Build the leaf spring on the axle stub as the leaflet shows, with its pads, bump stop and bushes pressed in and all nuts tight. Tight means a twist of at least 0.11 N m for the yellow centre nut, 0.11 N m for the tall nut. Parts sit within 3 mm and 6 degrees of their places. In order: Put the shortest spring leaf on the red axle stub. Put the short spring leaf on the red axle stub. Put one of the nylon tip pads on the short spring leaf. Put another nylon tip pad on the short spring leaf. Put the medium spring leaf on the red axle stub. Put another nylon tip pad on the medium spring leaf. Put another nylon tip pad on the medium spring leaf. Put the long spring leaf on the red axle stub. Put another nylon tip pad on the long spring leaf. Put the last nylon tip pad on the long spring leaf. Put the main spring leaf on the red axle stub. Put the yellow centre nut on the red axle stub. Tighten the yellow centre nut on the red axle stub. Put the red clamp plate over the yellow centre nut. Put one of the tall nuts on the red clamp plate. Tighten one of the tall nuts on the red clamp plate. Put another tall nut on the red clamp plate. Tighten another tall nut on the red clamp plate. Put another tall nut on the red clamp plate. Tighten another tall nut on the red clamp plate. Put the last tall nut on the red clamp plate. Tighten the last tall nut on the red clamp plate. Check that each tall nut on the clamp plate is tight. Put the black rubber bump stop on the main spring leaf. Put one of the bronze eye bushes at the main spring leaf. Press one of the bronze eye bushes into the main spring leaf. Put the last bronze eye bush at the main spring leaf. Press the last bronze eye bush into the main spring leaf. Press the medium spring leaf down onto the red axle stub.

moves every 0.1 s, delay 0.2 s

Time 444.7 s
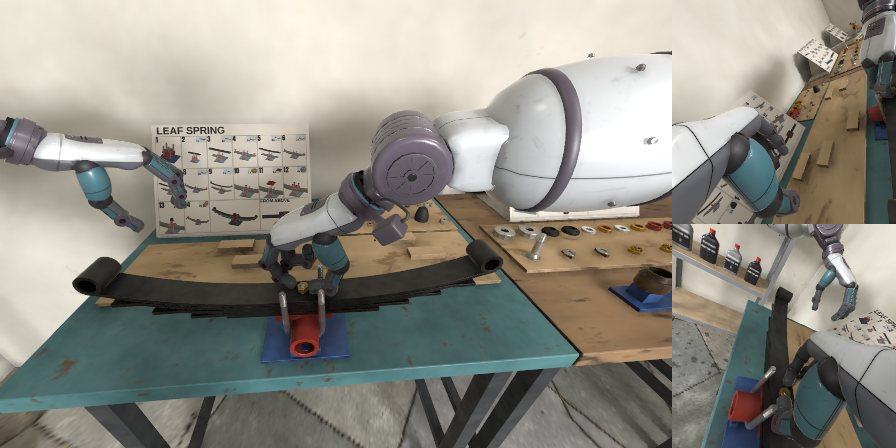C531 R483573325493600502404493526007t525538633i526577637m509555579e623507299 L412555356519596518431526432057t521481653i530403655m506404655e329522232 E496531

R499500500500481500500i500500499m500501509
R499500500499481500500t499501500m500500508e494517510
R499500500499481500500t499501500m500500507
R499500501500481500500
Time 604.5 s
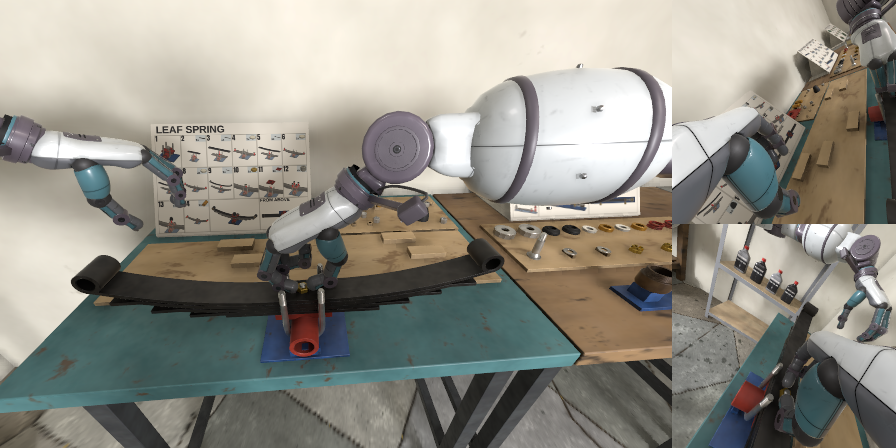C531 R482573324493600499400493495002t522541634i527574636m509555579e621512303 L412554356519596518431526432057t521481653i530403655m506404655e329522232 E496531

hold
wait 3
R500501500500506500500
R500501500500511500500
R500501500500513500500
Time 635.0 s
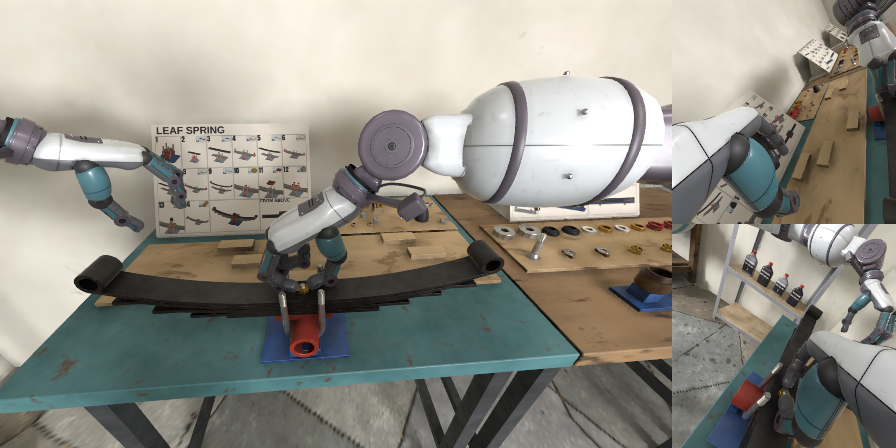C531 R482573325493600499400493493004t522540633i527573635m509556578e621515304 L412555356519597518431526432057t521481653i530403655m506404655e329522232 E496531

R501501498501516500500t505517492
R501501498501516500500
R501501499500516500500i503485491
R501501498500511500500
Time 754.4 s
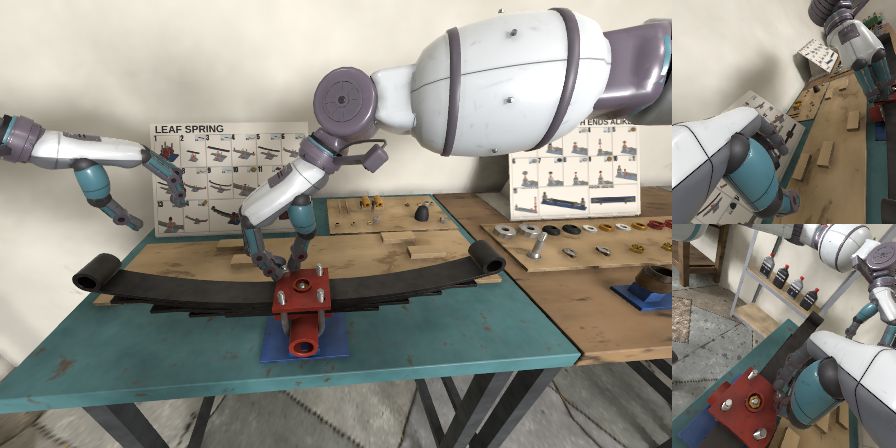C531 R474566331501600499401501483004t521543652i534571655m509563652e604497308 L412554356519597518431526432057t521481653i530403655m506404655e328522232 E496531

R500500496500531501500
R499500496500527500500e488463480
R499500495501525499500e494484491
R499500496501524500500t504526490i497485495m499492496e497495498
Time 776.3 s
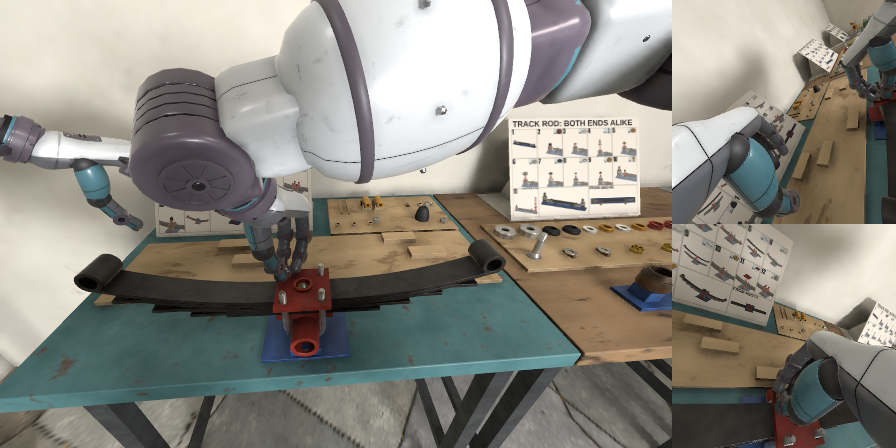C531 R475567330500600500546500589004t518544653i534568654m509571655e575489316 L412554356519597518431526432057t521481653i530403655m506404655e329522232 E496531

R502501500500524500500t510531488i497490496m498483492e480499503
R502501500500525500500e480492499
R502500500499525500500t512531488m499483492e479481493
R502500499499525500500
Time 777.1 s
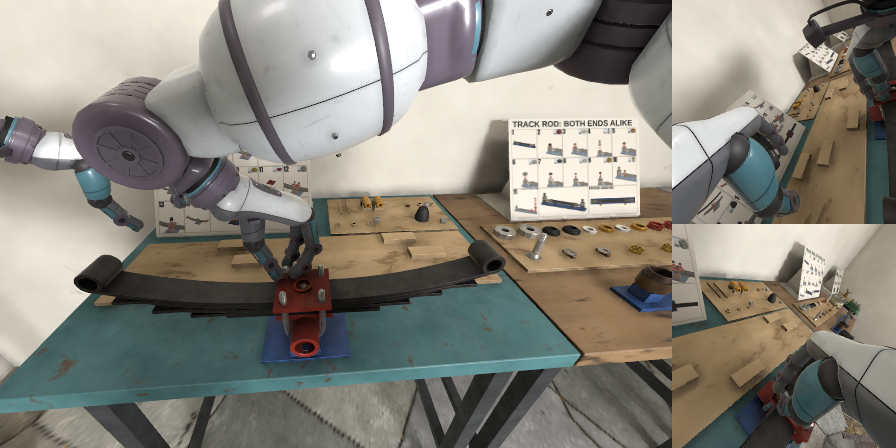C531 R475567331500600500591500541004t516545653i534567654m508572655e558483316 L412554356519597518431526432057t521481653i530403655m506404655e329522232 E496531

hold
Rt516531487
hold
hold
Rt517532487i497489495m499482491
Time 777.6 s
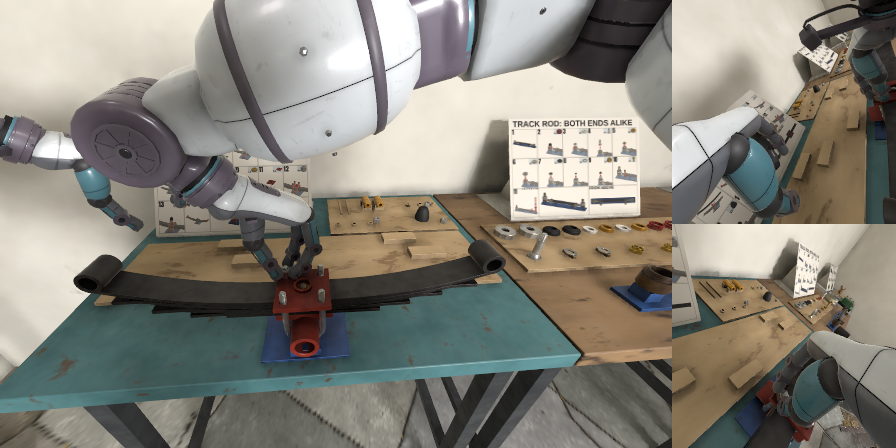C531 R475567331500600501592500539004t516545653i534567654m508571655e557483316 L412554356519596518431526432057t521481653i530403655m506404655e329522232 E496531

hold
hold
hold
hold
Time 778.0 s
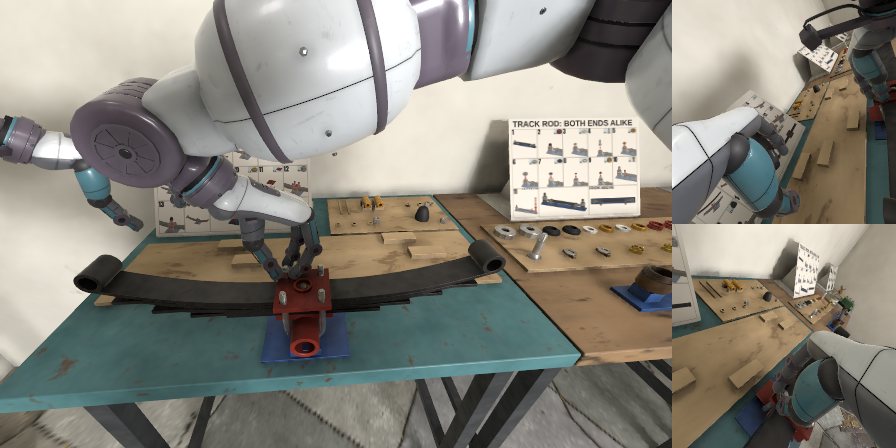C531 R475567331500600500592500539003t517545653i534567654m507571655e557483316 L412554356519596518431526432057t521481653i530403655m506404655e329522232 E496531

Rt517532487m501484492
hold
hold
hold
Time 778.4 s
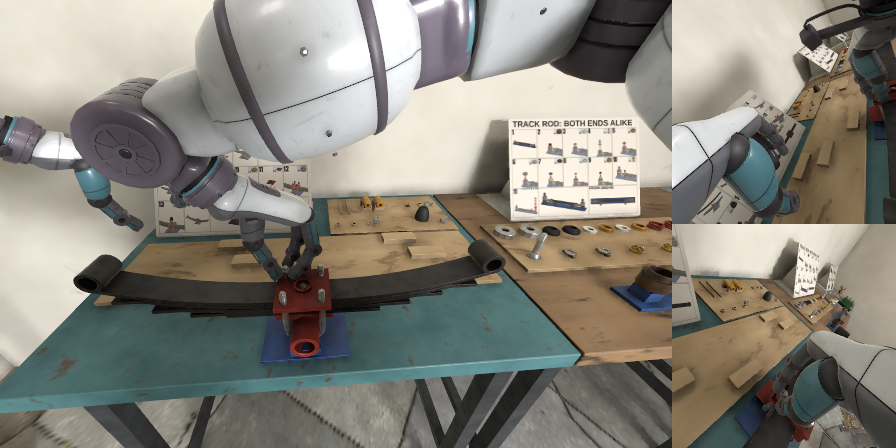C531 R475567330500600500592500539004t519544653i534568654m508570655e557483316 L412554356519596518431526432057t521481653i530403655m506404655e329522232 E496531

Ri496486494
hold
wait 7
R501500501500505501500
R501500501500509501500
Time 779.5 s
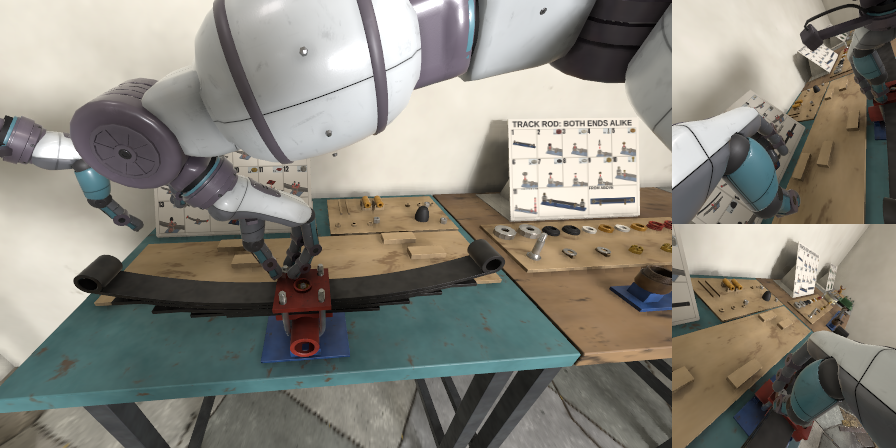C531 R475567330500600500592500539004t522544653i535569654m509570655e557483316 L412554356519596518431526432057t521481653i530403655m506404655e329522232 E496531

R501500500500510500500
R501500500500510500500
R501500500500507500500
hold
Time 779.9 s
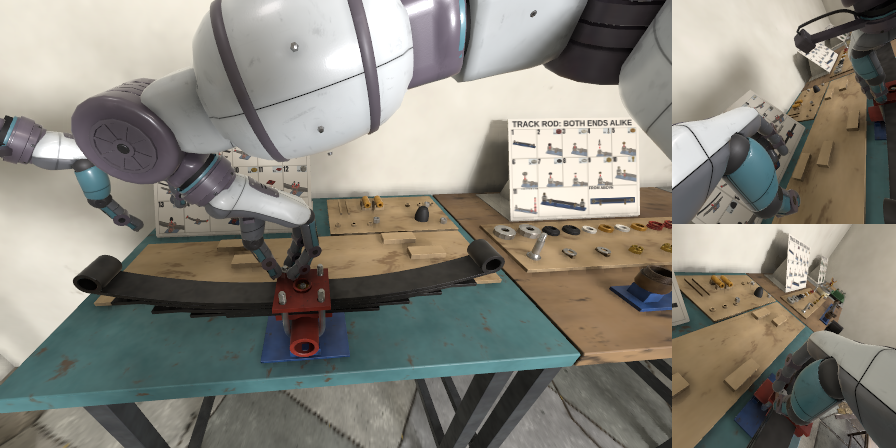C531 R475567330500600500596500529004t521544653i535569654m510570655e556483316 L412554356519597518431526432057t521481653i530403655m506404655e329522232 E496531

hold
hold
hold
hold
hold
Rt515532486m498483491
hold
hold
R502500499
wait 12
Rt512523492i497490496m498487494
Rt504507498i499497499m500496498
R501499499t500499500i500501500m500501500
R501498499
Rt501500500i500501500m500501500
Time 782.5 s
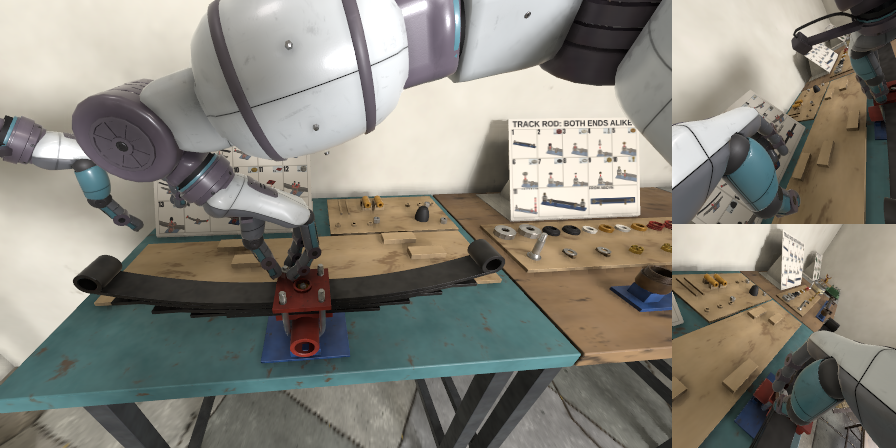C531 R475567330500600500597500526005t521544653i535568654m509570655e555483316 L412554356519596518431526432057t521481653i530403655m506404655e329522232 E496531

Rt501500500i499501500m500501500
Rt501498500i499503500m500504500
R500499499t501494499i499507499m500507499
Rt501491499i499511499m500509499
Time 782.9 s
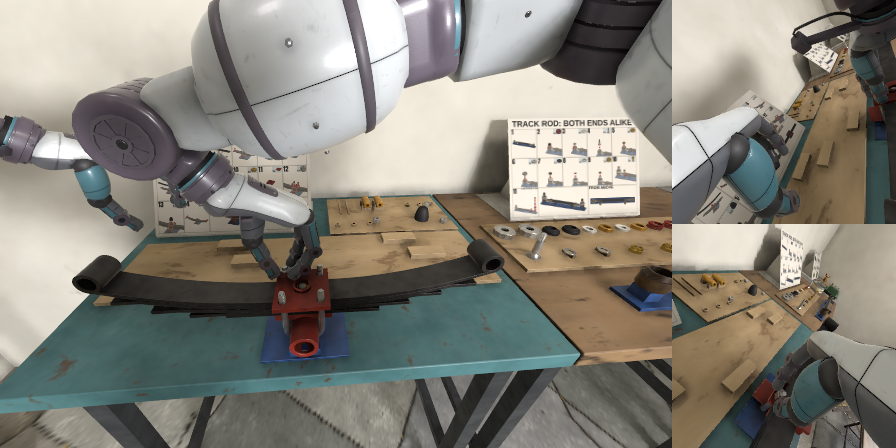C531 R475566330500600500597500525010t520541654i536572655m509573655e555483316 L412554356519597518431526432057t521481653i530403655m506404655e329522232 E496531

Rt501493500i498511500m500508500
Rt500497500i499505500
Ri500500501
hold
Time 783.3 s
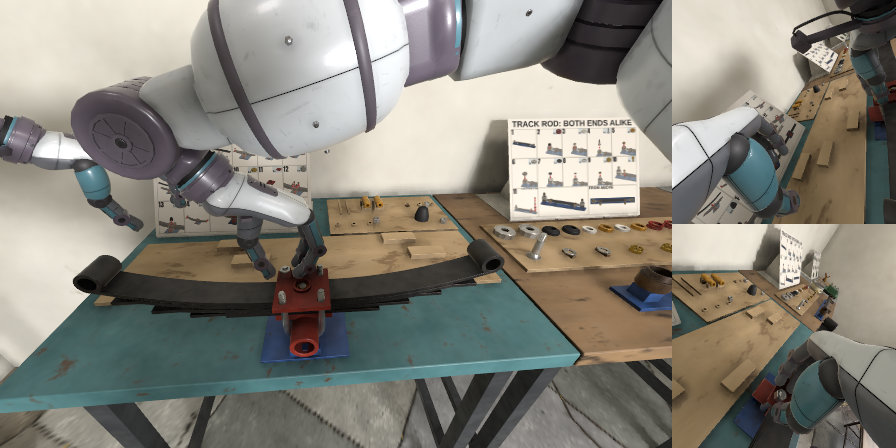C531 R475566330500600500597500525027t521534653i534582654m509581654e555483316 L412554356519597518431526432057t521481653i530403655m506404655e329522232 E496531

hold
hold
hold
hold
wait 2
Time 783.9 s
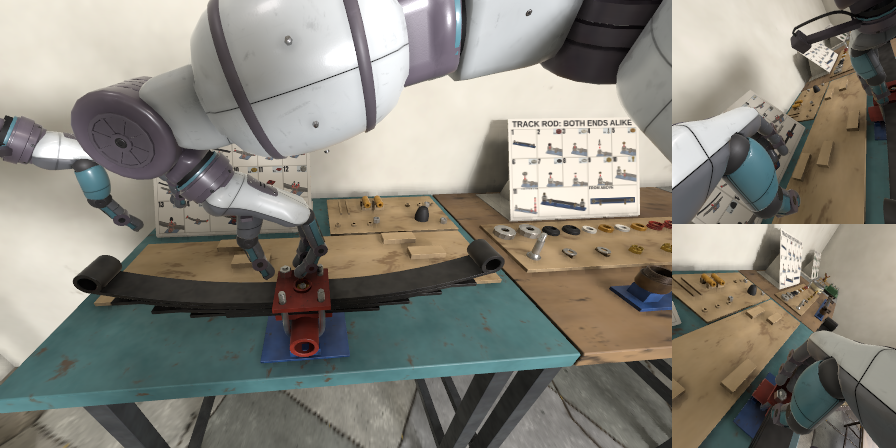C531 R475566330500600500597500525028t521533653i534582655m509583654e555483316 L412554356519597518431526432057t521481653i530403655m506404655e329522232 E496531

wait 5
Rm499500500
hold
hold
hold
hold
R500495499500499500500m500501500
R501489500500497500500
R502484502500495500500
R503484505500493500500
R507486512500491500500m500499500
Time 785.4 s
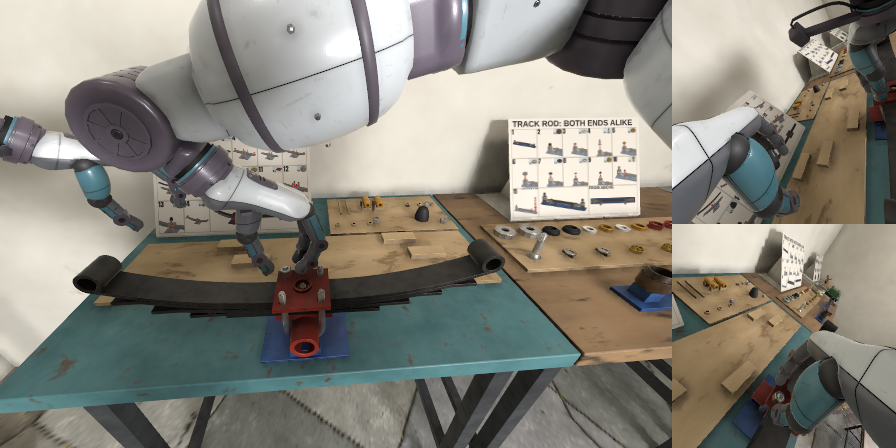C531 R475563330500600500596500528029t521533653i534582655m509583654e556482316 L412554356519596518431526432057t521481653i530403655m506404655e329522232 E496531

R512489520500488500500e519496496
R515490527500486500500
R516490532500484500500
R517494534500482501500
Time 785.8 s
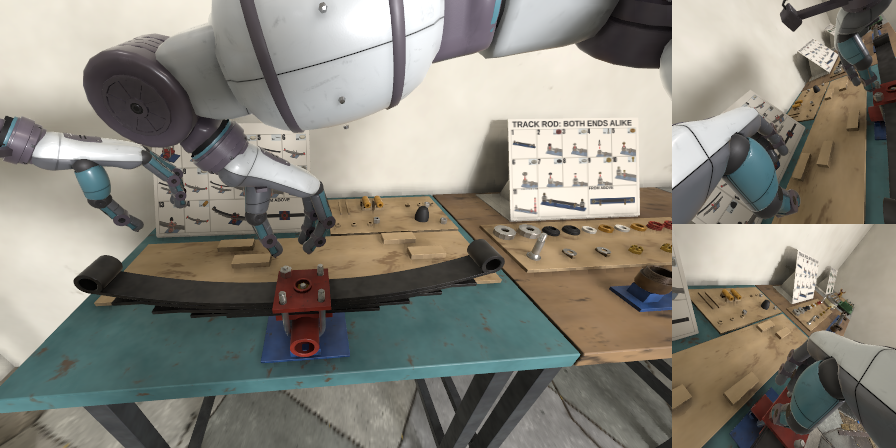C531 R479558336500600500591500542028t521533653i534582655m509583654e562480314 L412554356519596518431526432057t521481653i530403655m506404655e329522232 E496531

R520499535501482501500e532506497
R522505536501482500500
R523509536501482500500
R524512535501482501500e536514496
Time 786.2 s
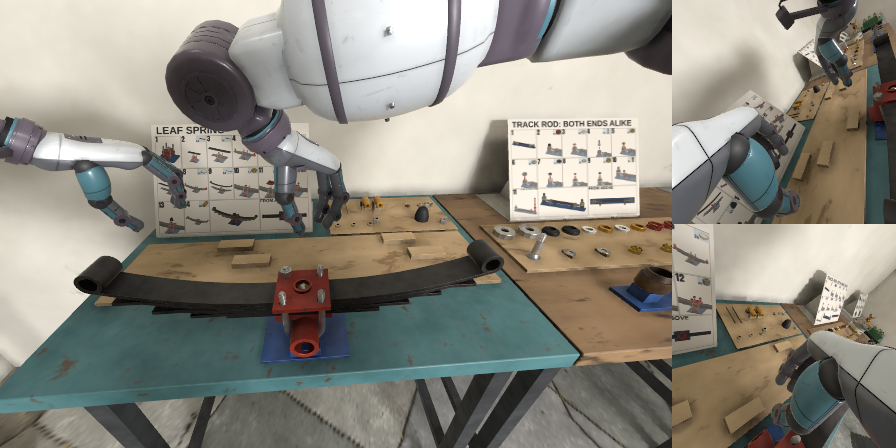C531 R486556351500600499577500563028t521533653i534582655m509582654e574482313 L412555356519596518431526432057t521481653i530403655m506404655e329522232 E496531

R525511534501482501500
R525510534501482501500
R524511535501482501500e533516494
R523512537501482501500
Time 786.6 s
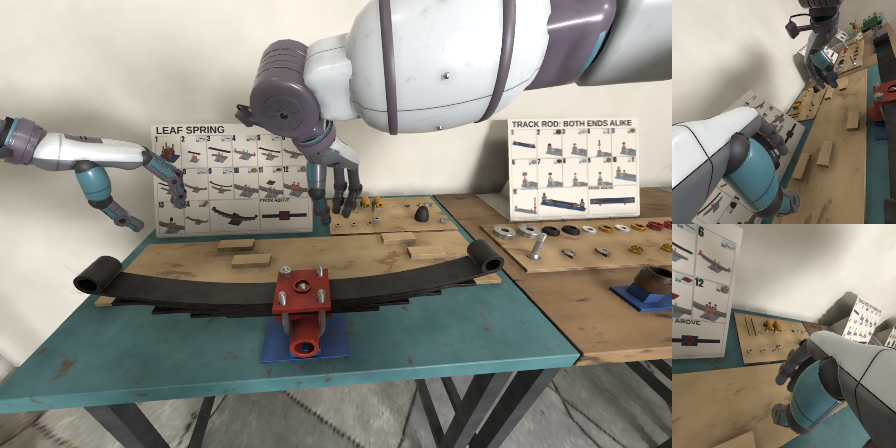C531 R496560365500600499558501581028t521533653i534582655m509582654e588488311 L412555356519596518431526432057t521481653i530403655m506404655e329522232 E496531

R523511537501482501500
R525512538501483501500e529518493
R526513538501483501500
R526513537501482501500
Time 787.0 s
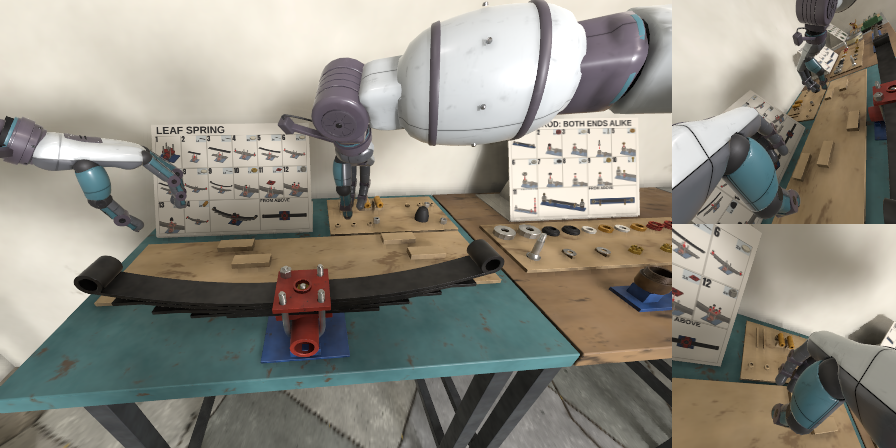C531 R506565381500600499535501594028t521533653i534582655m509582654e600495309 L412555356519596518431526432057t521481653i530403655m506404655e329522232 E496531

R526513535501482501500
R524513533501483501500e520518494
R521513533501484501500
R516516530501487501500
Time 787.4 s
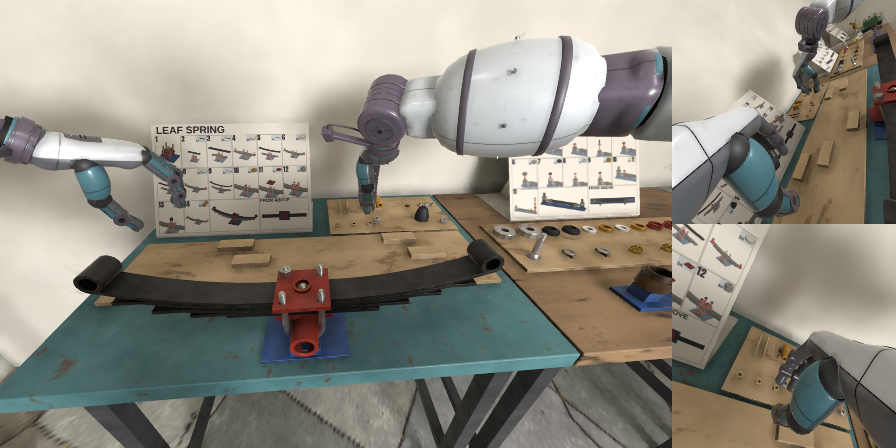C531 R517570396501600499510501599028t521533653i534582655m509582654e610503307 L412554356519596518431526432057t521481653i530403655m506404655e329522232 E496531

R512519526501490501500e505515502
R509521521501492501500
R507519518501494501500
R504519511
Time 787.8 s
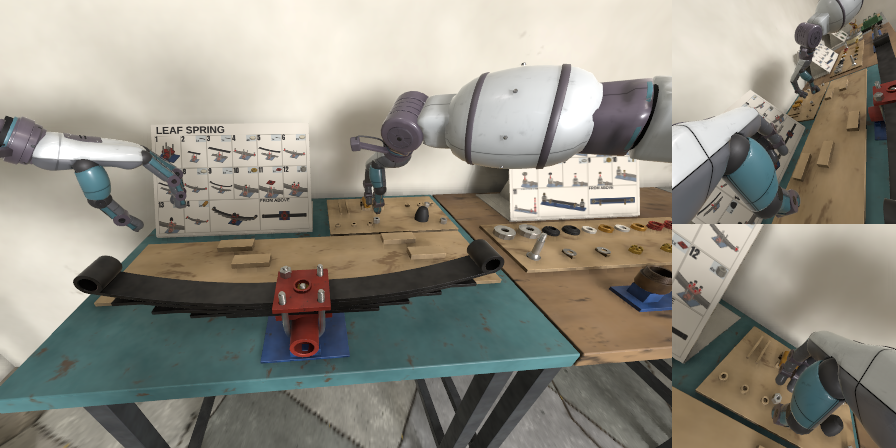C531 R523577408501600499492501600028t521533653i534582655m509582654e614510307 L412555356519596518431526432057t521481653i530403655m506404655e329522232 E496531

R501517506
R500513503500499500500
R500509501
hold
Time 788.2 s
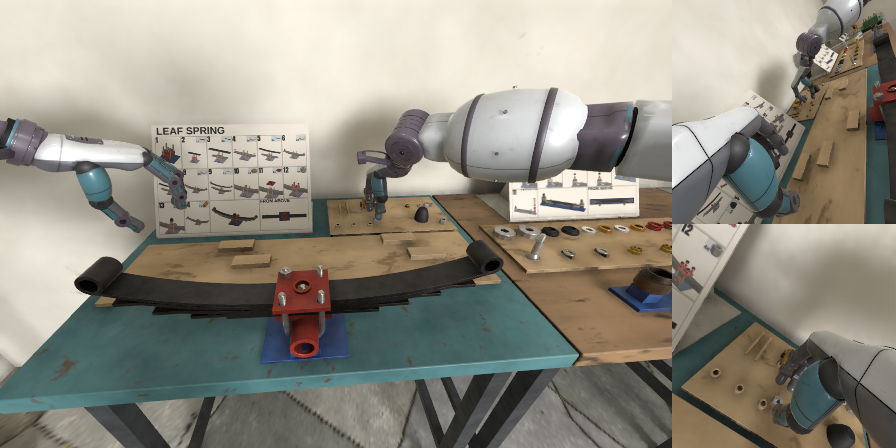C531 R525585412500600500488500599028t521533653i534582655m509582654e614515309 L412555356519597518431526432057t521481653i530403655m506404655e329522232 E496531

hold
R500500500
hold
hold
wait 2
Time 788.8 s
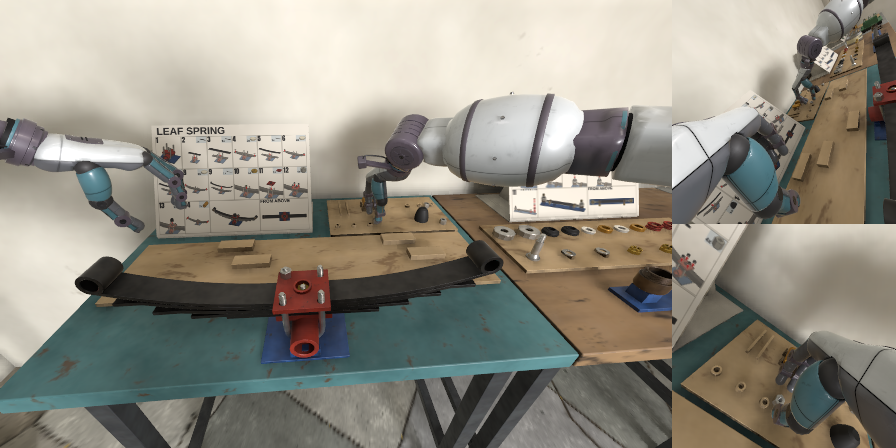C531 R525586412500600500487500599028t521533653i534582655m509582654e614516309 L412555356519597518431526432057t521481653i530403655m506404655e329522232 E496531

R501500500
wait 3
R501503500
R502505500e501499499
R502507500
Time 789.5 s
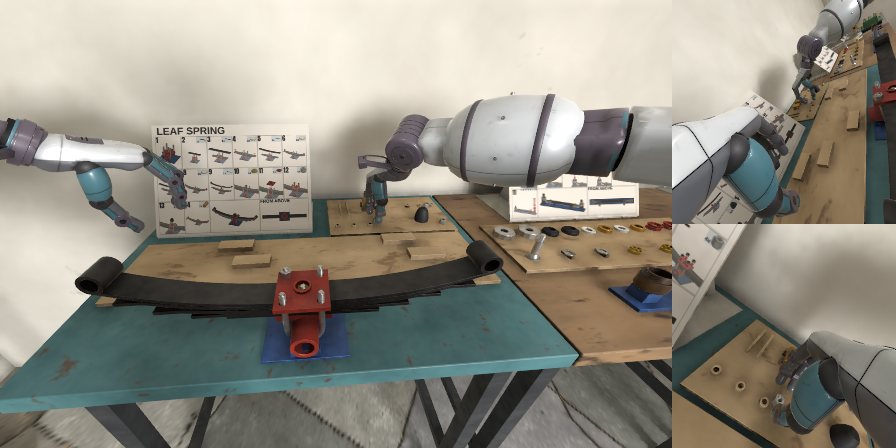C531 R525586412500600500487500599028t521533653i534582655m509582654e614517309 L412555356519597518431526432057t521481653i530403655m506404655e329522232 E496531

R500506500
R499506500
R500504501
hold
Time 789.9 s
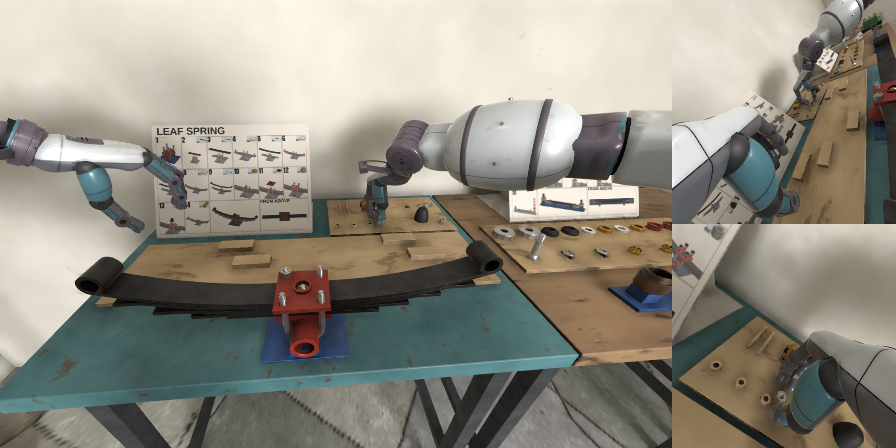C531 R525589412500600499487501599028t521533653i534582655m509582654e614517309 L412555356519597518431526432057t521481653i530403655m506404655e329522232 E496531

R501502500
hold
hold
R499501500t500501500i499497500m501499500
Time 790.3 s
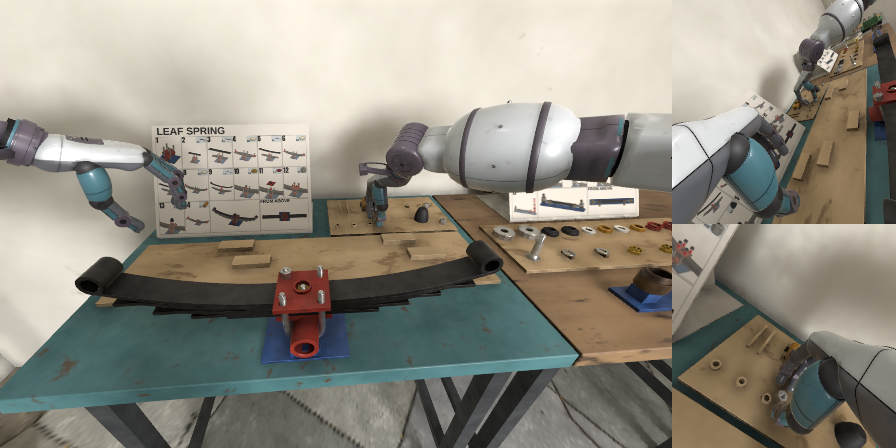C531 R526590412500600500487500599028t521533653i534582655m509582654e614518309 L412555356519597518431526432057t521481653i530403655m506404655e329522232 E496531

Rt500504500i499494500m501495500
Ri500494500m500495500
R500502500t500504500i500494499m500495500
Rt500503500i500494499m500495500
Rt500503500i500494500m500495500
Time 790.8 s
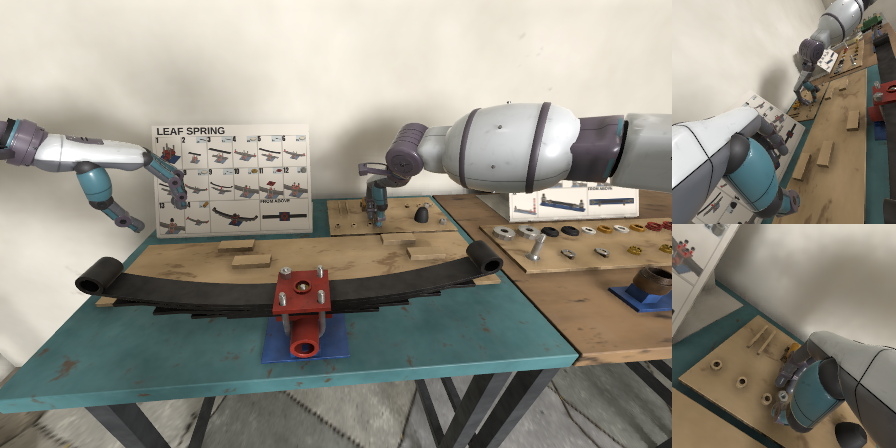C531 R525590412500600500487500599021t521536653i533578655m509579654e614518309 L412555357519597518431526432057t521481653i530403655m506404655e329522232 E496531

Rt500504500m500495500
Rt500504500i500496500m500495500
Rt500504500i500494500m500495500
Rt500499500i500494500m500500499
